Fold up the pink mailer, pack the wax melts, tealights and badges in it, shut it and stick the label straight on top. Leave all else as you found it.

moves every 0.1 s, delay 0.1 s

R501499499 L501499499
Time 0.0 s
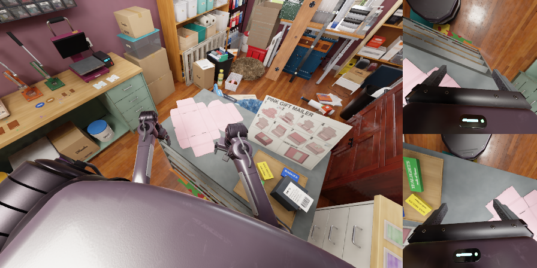C557 R535661321500600500405500533110e555623234 L440676350500600500405500533110e450625259 E520556

E490497
E465491
R500500498 E434484
E411478
E408477
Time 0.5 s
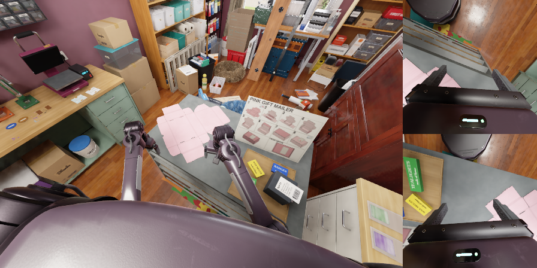C553 R513662325500600500401500510110e552624245 L414677332500600500401500510110e444627246 E506552

E426482
hold
hold
hold
hold
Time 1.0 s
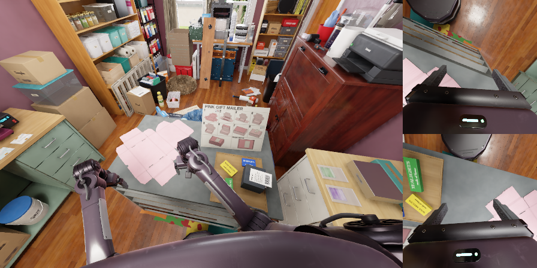C550 R488664323500600500401500485110e547626256 L391678305500600500401500485110e442628230 E492549

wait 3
B500501500
B500505498
B500512495
B500519492
R498499499 B500525489
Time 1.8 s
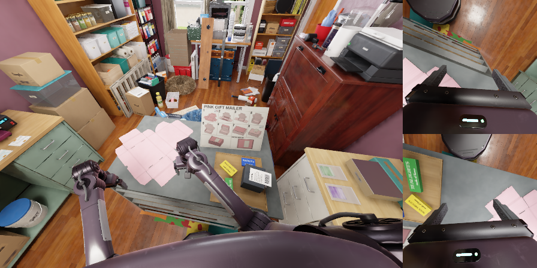C550 R487664323500600500401500484110e545626256 L390678305500600500401500484110e440628229 E491549

B500531486
B500538484
B501543482
B501547480
L499500499 B501550479
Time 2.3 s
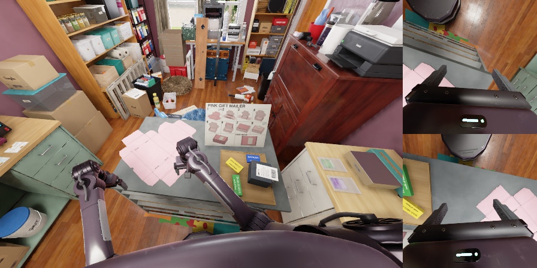C550 R487664323500600500401500484110e546626256 L390678305500600500401500484110e441628230 E491549

B501553477
B501556476
B501558475
B501559475
B501559475
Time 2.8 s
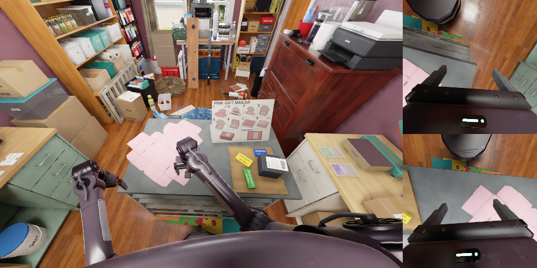C550 R487664323500600500401500484110e546626257 L390678305500600500401500484110e441628230 E491549

B501558476
B501556476
B501553477
B500550478
B500547480
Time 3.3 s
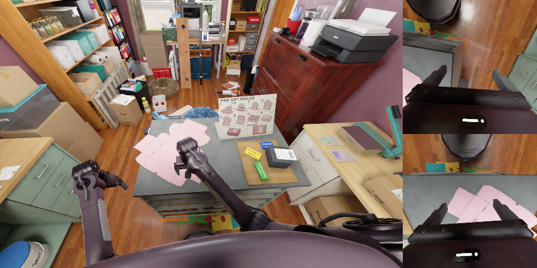C550 R488664324500600500401500484110e547626257 L391679305500600500401500484110e442628230 E491549

B500543482
B501537484
B501531487
B500525490
B500519492
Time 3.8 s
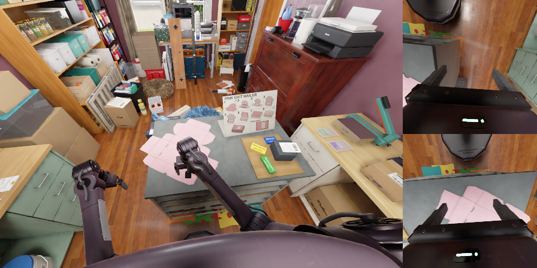C550 R489664324500600500401500484110e548626257 L391679305500600500401500484110e443628230 E492549

B500512494
B500505497
hold
hold
hold
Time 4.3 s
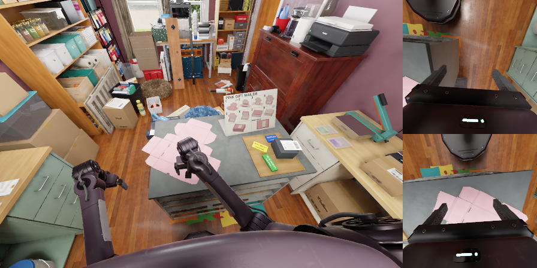C550 R488664323500600500401500484110e547626256 L391678305500600500401500484110e442628230 E491549

hold
hold
hold
hold
hold
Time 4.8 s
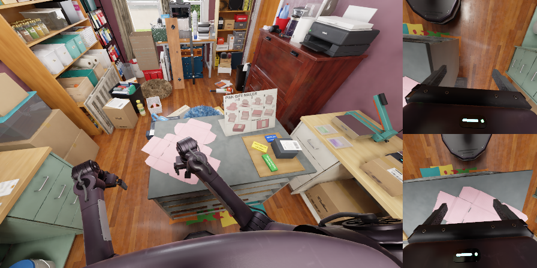C550 R488664323500600500401500484110e547626256 L390678305500600500401500484110e442628230 E491549

hold
L501498501
L500496507502502502500
L500492516504504504500
L501487525505506505500
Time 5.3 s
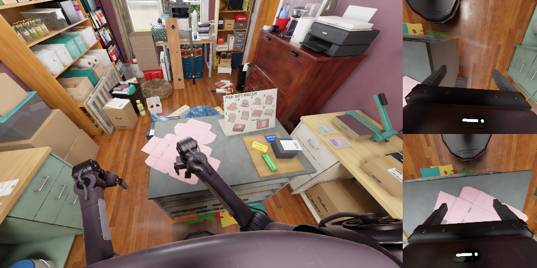C550 R488664323500600500401500484110e546626256 L390678306499600501401499486110e441628230 E491549

L502482535507508507500
L503478543509510509500
L505472551511512510500
L509466557513514511500
L514460561515515513500
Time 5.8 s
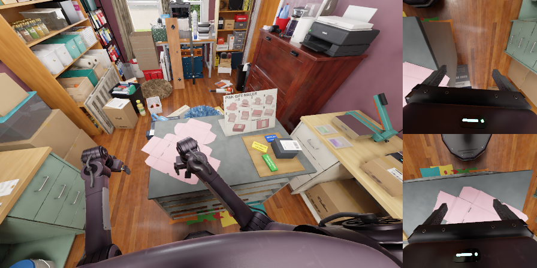C550 R488664323500600500401500484110e547626256 L391667328486598517401486501110e436626236 E491549

L520456564516517514500
L526452565517519514500e481488523
R501499499 L533449563517521515500e479486523
L539448559517523515500e478484524
L545450554517524515500e478482524
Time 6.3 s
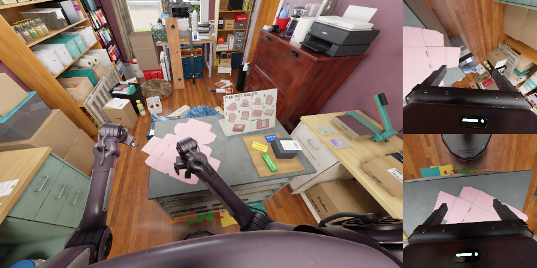C550 R488664323500600500401500484110e547626256 L403643363473582551414456525110e425621248 E491549

L550454547516525515500e478479523
L554459540515526516500e478477522
L554466531513527515500e477474521
L551475523510527515500e477472519
L546485514508527515500e477470517
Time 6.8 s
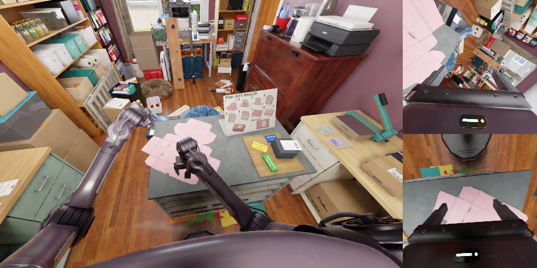C550 R488664323500600500401500484110e546626256 L429620389485556581449425542110e412609259 E491549

L539496507505526514500e477469514
L528506500501524513500e479468512
L517514494498522513500e480468509
L505519489496520512500e480468506
L494523485494518511500e481468504
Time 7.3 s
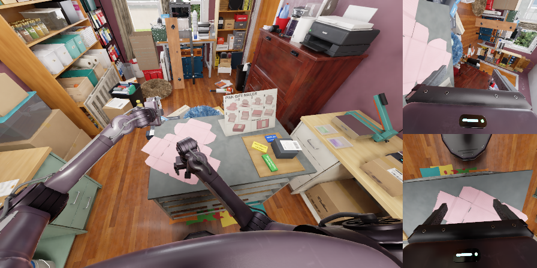C550 R488664323500600500401500484110e547626256 L447620392511551586494414551110e399592266 E491549

L483524482492515510500e483468503
L474522481490512509500e485470500
L468518479490510507500e486471498
L464514478490508506500e487472496
L461510478489506505500e490474497
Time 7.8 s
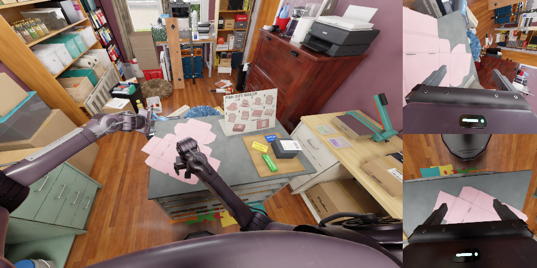C550 R488664323500600500401500484110e547626256 L436632383522566572524425561110e389574265 E491549

L462506478490504503500e491476496
L465503479491502502500e493481496
L468501481492501502500e495484497
L473500483493501501500e496487496
L479499485494500500500e498490498
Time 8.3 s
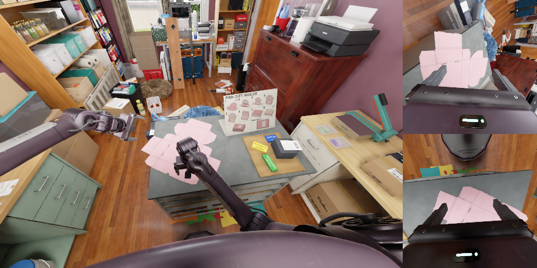C550 R488664323500600500401500484110e547626256 L415636372522579557532438572110e383562261 E491549

Re498497502 L484498488496500500500e498493498
L490499491498500500500e499494500
L495500494e500499502
hold
L502500498499500501500
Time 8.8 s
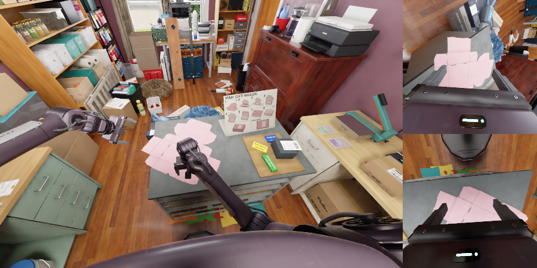C550 R488664323500600500401500484110e547626256 L407636367523582552532443576110e381558258 E491549

hold
L502499499500500500500
L501499499
R499498500501499500500
R495495504504498500500
